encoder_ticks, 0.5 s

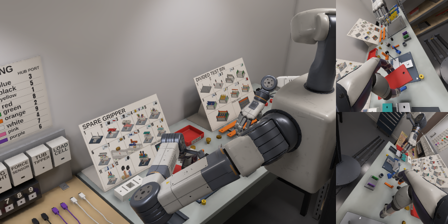R joints 30 71 -47 109 102 -62 -63, 415 -281 169, 0 0 -100, 8 100 0, 96, tips 15 -12 123, 21 106 124, 4 106 125, -13 107 122, -28 104 102. L joints 42 47 -65 112 68 -54 -19, 442 96 133, 0 0 -100, -29 96 0, 51, tips 16 -13 124, 24 -79 125, 6 -79 125, -10 -42 56, -22 -42 51. Torso joints 818. Base. Camera -325 947 1059, 63 -60 -50, -69 -72 0
2393,2852,1517,3287,3210,1345,1327,96,15,-12,123,21,106,124,4,106,125,-13,107,122,-28,104,102,2525,2582,1311,3318,2824,1428,1828,51,16,-13,124,24,-79,125,6,-79,125,-10,-42,56,-22,-42,51,818,0,0,2048

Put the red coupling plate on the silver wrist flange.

2392,2853,1517,3287,3211,1345,1326,96,15,-12,123,21,106,124,4,106,125,-13,107,122,-28,104,102,2427,2377,1357,3367,2263,1182,2534,36,16,-28,122,23,-70,124,6,-72,124,-10,-41,57,-22,-42,51,818,0,0,2048
